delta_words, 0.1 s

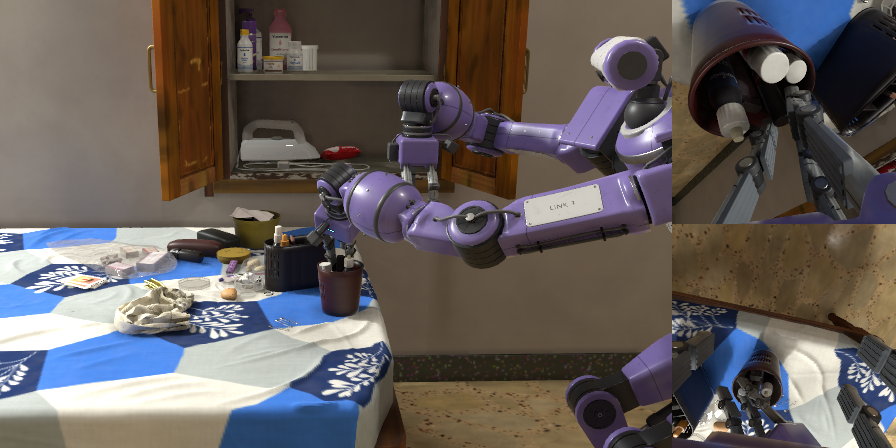R 174 384 1592, 0 100 0, 5 0 -100, 128. L 22 492 1635, 6 77 63, -86 -29 43, 16. Camera 1201, 0 25 97, 100 -1 0

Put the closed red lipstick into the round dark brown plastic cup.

L right 0 tipaway 0 open 14
